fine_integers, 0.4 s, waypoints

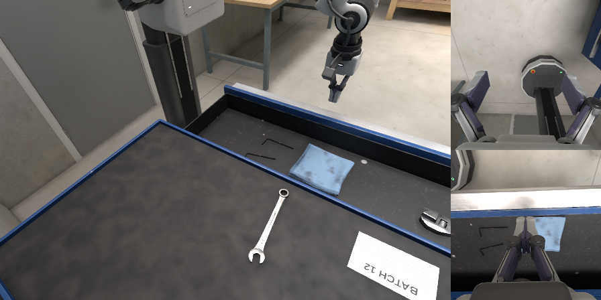R 706 -139 159, 0 4 -100, 100 0 0, 0. L 680 249 286, 0 0 -100, 0 -100 0, 96. Camera 852 -802 595, -46 54 -71, 81 58 -8
70646,-13880,15917,-21953,-22045,-471,0,67973,24868,28605,-31411,10,32,9600

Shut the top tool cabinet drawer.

70835,-6298,15094,-21426,-21494,-1564,0,68004,24903,28579,-31415,9,13,9600
